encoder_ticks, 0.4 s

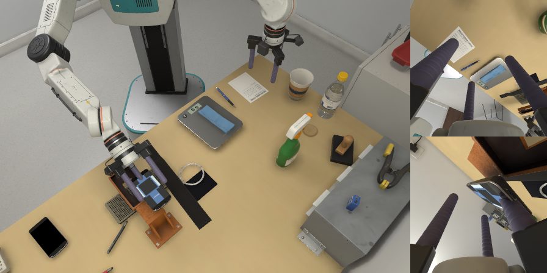R joints 73 5 108 55 54 38 -97, 875 165 158, 62 61 -50, -35 -35 -87, 78. L joints 155 0 -45 117 39 -55 63, 421 521 208, 0 0 -100, 95 31 0, 100. Torso joints 654. Camera 1229 370 980, -55 -6 -83, -6 100 -3
2881,2108,3277,2671,2667,2482,943,78,3811,2046,1536,3384,2491,1427,2765,100,654

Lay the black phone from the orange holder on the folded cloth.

2853,2151,3254,2880,2467,2552,1152,69,3810,2046,1536,3384,2491,1427,2765,100,654
